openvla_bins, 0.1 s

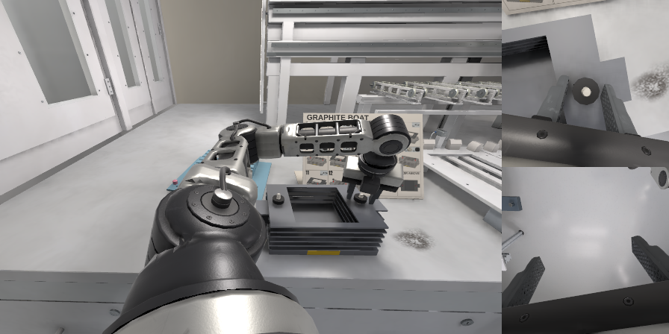R 244 491 -423, 0 88 47, -23 -45 86, 110. L 288 77 532, 16 65 74, 91 19 -37, 42. Base. Head 77 28. Camera 1259, 0 -88 -47

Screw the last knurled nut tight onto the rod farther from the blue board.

128 128 128 128 128 128 255 127 129 128 112 125 134 97 128 128 128 128 128
